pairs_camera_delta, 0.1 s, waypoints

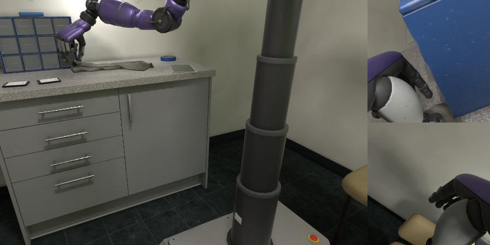R 840 -573 1112, 0 92 39, 89 -18 42, 168, tips 26 -18 216, 37 182 218, 7 183 219, -22 184 213, -49 181 180. L -668 -387 1566, -12 81 57, 84 -21 49, 25, tips 27 -46 218, 27 -119 219, 11 -76 130, -18 -71 116, -38 -69 104. Camera 1231, 0 -92 -39

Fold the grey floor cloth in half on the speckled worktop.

R: position x=+0 y=+1 z=+0 | L: position x=+20 y=-29 z=-34 rotation rx=-0.2 ry=+0.4 rz=+0.0 thumb thumb_x=+0 thumb_y=+1 thumb_z=-1 index index_x=+0 index_y=+0 index_z=+0 middle middle_x=+0 middle_y=-1 middle_z=+0 ring ring_x=+0 ring_y=+0 ring_z=+0 little little_x=+0 little_y=+0 little_z=+0
